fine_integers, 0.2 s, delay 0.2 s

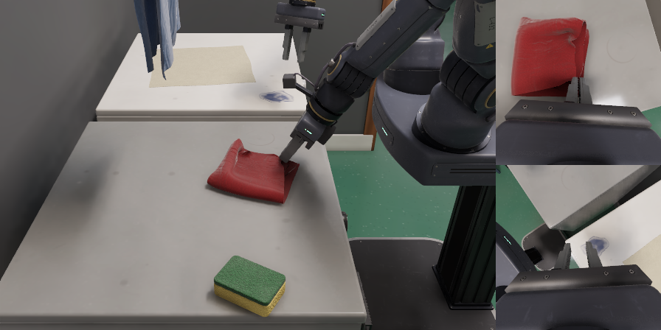R 393 -78 132, 14 28 -95, 89 -46 0, 29. L 423 212 28, 49 -14 -86, -33 -94 -4, 3. Camera 504 1103 590, 0 -83 -55, -100 0 0
39294,-7845,13247,-25168,-15308,-4006,2855,42348,21176,2839,29356,-5184,8027,278

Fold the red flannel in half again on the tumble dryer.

39304,-7824,13249,-25173,-15314,-4001,2855,42345,21496,2676,29377,-5172,7986,418
